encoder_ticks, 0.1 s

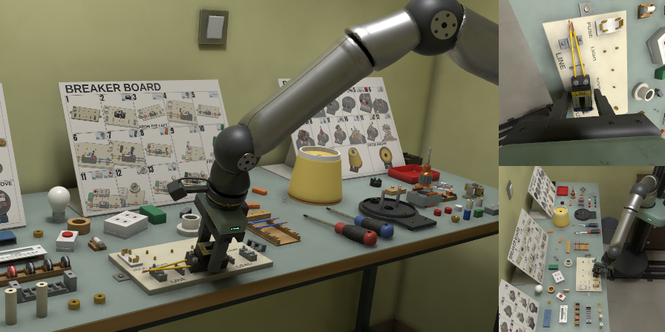R joints -12 63 1 70 -28 44 0, 710 80 42, 18 -28 -94, 50 -80 33, 46. Torso joints 581. Camera 601 1122 500, 5 -96 -27, -99 -7 9
1911,2766,2061,2842,1729,2544,2048,46,581

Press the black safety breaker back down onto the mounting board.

1912,2766,2061,2841,1729,2545,2047,41,581
